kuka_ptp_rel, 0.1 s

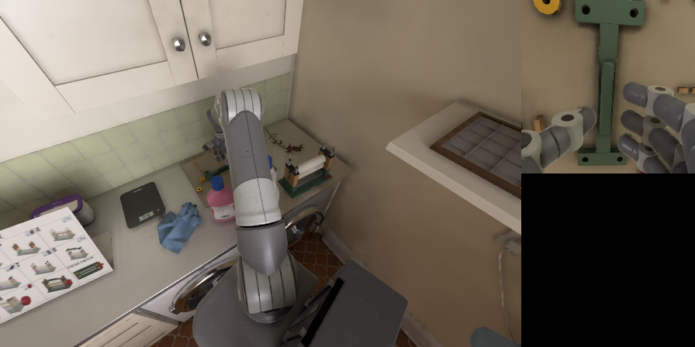R joints 39 54 11 76 -25 55 -25, 641 -355 86, 7 -2 -100, 96 -26 7, 24, tips 0 -24 176, 30 23 178, 0 23 178, -30 22 178. Torso joints 905. Base. Head -49 49. Camera -8 98 861, 43 -49 -76, -75 -66 0

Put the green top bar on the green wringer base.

PTP_REL {A1 -0.07, A2 0.77, A3 -0.12, A4 -0.03, A5 0.16, A6 -0.91, A7 0.33}
